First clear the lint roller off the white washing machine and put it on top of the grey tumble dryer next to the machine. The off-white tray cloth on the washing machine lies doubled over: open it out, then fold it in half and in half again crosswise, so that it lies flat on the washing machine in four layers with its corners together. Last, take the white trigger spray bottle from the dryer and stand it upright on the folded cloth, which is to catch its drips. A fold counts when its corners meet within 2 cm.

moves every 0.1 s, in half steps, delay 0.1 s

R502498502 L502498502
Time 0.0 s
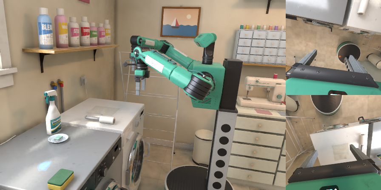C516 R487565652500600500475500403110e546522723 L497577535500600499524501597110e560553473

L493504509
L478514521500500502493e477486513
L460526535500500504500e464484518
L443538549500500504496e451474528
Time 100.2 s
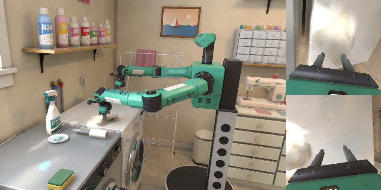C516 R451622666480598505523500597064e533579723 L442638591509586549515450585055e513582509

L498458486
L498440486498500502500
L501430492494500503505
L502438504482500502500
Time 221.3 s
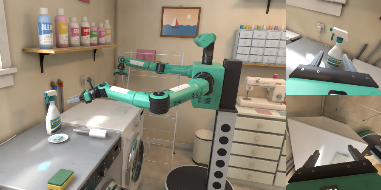C516 R450610725493599484597510523099e545573745 L392597549405531493492500600066e522581498

hold
hold
L485506506498500504500
L467514512499502508500e475512531
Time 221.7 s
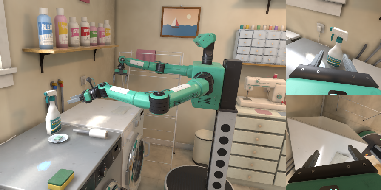C516 R450610725493599485597510523099e545573745 L392597549405531493492500600066e522581498

R502500502 L447522516499502512500e465520546
L435524515500502516500e462530556
L437522515498504514500
L447514510497502512500
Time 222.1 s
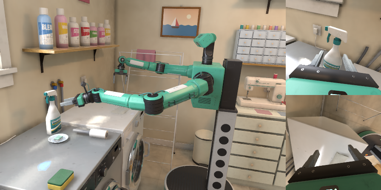C516 R450611725493599485597510523099e545573745 L379603552403522494494500600066e515585507

L454506505
L458504503
L458498501
L460498500
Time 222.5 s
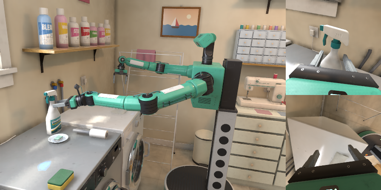C516 R450610725493599485597511523099e545573746 L368605553402518495495501600066e509588517

L466496500
L474496499
L486496500
L498496500
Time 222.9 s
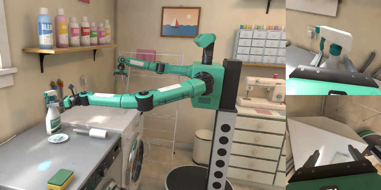C516 R450610725493599484597510523099e545573746 L360606553402518495495501600066e505588527

hold
L504496500500500500460
L504498500500500500460
L504498502500500500460
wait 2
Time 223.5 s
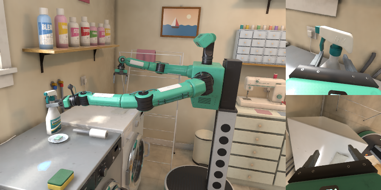C516 R450610725493599484597510523099e545573746 L360606553402518495495501600066e504588528

L504496500500500502460
L504496500500500502469
hold
L504494500
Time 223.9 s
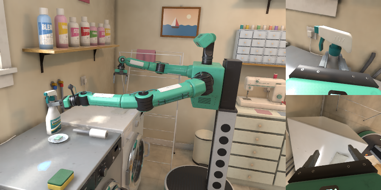C516 R450610725493599484597510523099e545573746 L360605553402517495495500600031e504588528

L508482499
L512466501500500500500e499476494
L518444502
L523432504
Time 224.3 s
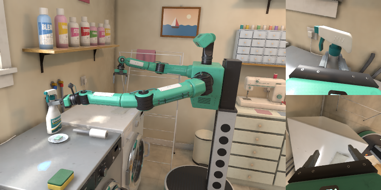C516 R449611725493599485597510523099e545573746 L361602553402518495495500600031e505586526

L525436503
L519444506
L510464503
L506484503
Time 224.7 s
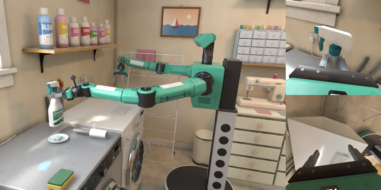C516 R450610725493599485597510523099e546573746 L365591553402518495495500600031e507580520

hold
hold
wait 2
L506490501
hold
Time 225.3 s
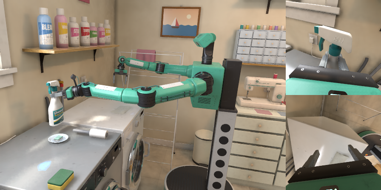C516 R450610725493599485597510523099e546573746 L365591553402517495495500600031e507580520

hold
hold
L519490524500502502500
L534488549500504502500
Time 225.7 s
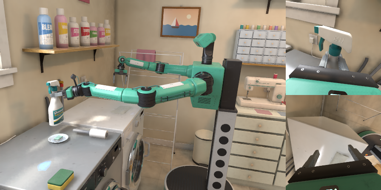C516 R450610725493599485597510523099e546573746 L365590553402517495495500600031e507580520

L548488573500506500500e504502496
L558486588500508500500e504500496
L563486598500508502500e496502504
L563488598500508502500
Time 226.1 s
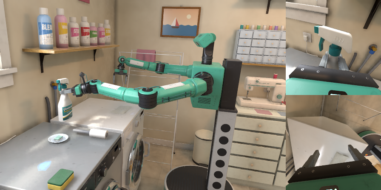C516 R450610725493599484597510523099e546573746 L376589570402518500500500600031e508580517

L563490598500510502500
L565490595500508502500
L569490595500508502500e490504519
L571490595500506502500e488504523
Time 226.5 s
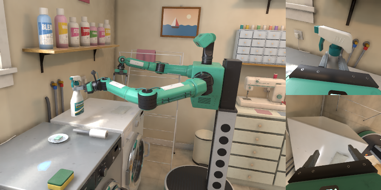C516 R450610725493599484597510523099e546573746 L390589590402518505506501600031e508582517

L572492591500506502500e487504526
L574496590
L574494588500504500500
L576496586
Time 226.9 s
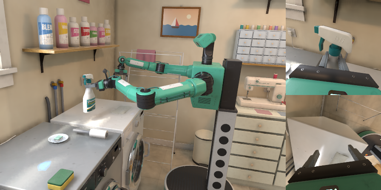C516 R450610725493599484597510523099e546573746 L406588609402517509509501600031e506583521

L578498584500504502500e483510544
L578498586e481510550
L576494586502504502500e482508552
L578498588502504502500e482512556
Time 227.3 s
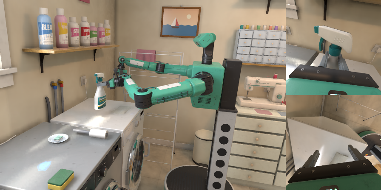C516 R450610725493599484597510523099e546573746 L422589627402518511512501599031e503585530

L580496586500504502500e482510560
L578498584500504502500e483510566
L578496586500504502500e484508574
L578498584500504500500e488514574
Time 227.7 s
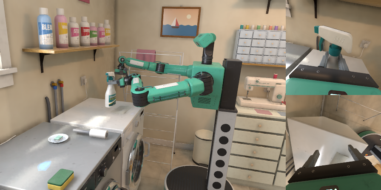C516 R450611725493599484597510523099e545573746 L439590646403517514515501599031e499587542

L573500579502504500500e492514571
L564506567e495514565
L548514549500502502500e498512551
L529520527
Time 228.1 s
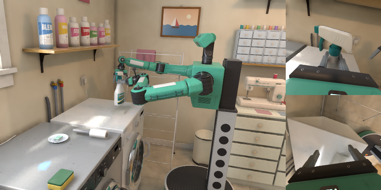C516 R450610725493599484597511523099e546573746 L453592662403518517517500599031e497589558

L515524510
L509524505
L506526501500502500500
L504526500
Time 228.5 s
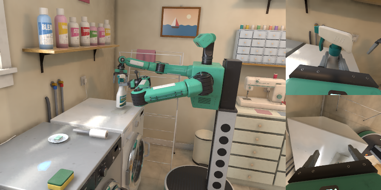C516 R450610725493599484597510523099e545573746 L456598665403517517517500598031e498593563

L504526498e504512500
L504520498e502506502
L504510498
L504502498
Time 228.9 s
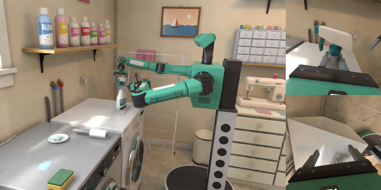C516 R450611725493599484597511523099e546573746 L456604665403517518518500598031e499596562

hold
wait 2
L502498498500500500535
hold
hold
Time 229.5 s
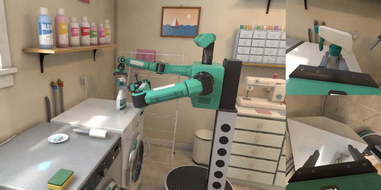C516 R450610725493599484597511523099e545573746 L456604665403517518518500598037e499596562

hold
L510500497
L530500495
L553498490
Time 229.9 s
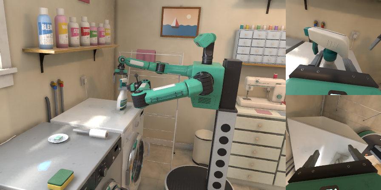C516 R450611725493599484597511523099e545573746 L457604665403517518518500598066e499596562

L575496486e502508502
L584492475500500500507e502504496
L582486459e502504486
L568478444500498500512e503504472
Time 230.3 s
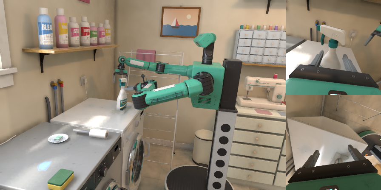C516 R450610725493599484597511523099e545573746 L471604661403517518518500598072e499598562

L549472434e501494458
L531472436500498500504e501488454
L521476449e502490460
L511484469
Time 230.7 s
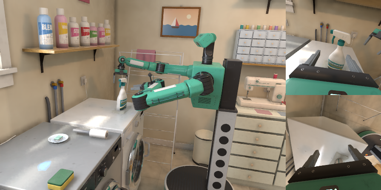C516 R450610725493599484597511523099e545573745 L483599649403517518518500598088e500597553

L505492487
hold
hold
hold
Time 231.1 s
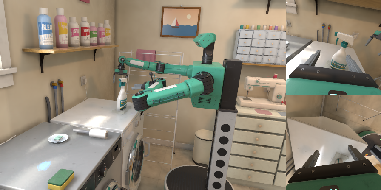C516 R450610725493599484597511523099e545573745 L484597645403517517518500598088e500596550

hold
hold
L500500496
L499502494
hold
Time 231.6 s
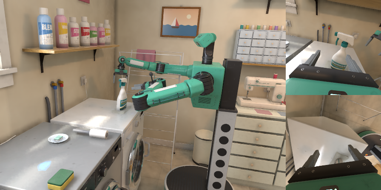C516 R450610725493599484597511523099e545573745 L484597644403517517517500598088e500596550

hold
hold
hold
hold
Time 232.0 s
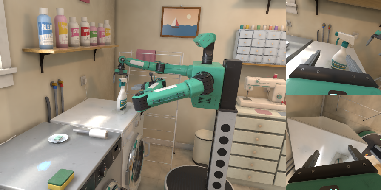C516 R450610725493599484597511523099e545573745 L484597644403517517517500598088e500596550

hold
hold
hold
hold
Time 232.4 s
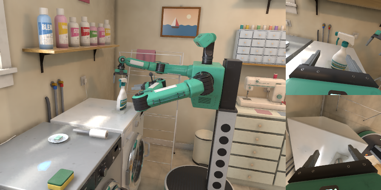C516 R450610725493599484597511523099e545573745 L484597644403517517517500598088e500596550

done
